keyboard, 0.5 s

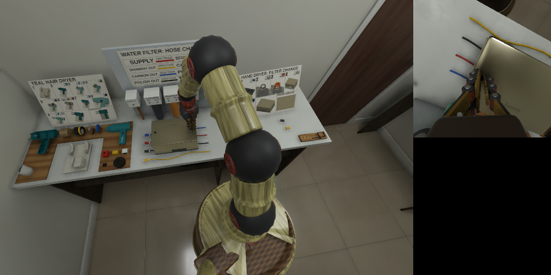R -87 866 590, 0 100 0, -80 0 -60, 6. Head -32 59. Camera 993, 0 86 51, 100 0 0

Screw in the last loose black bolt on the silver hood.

> d1 q2 z14
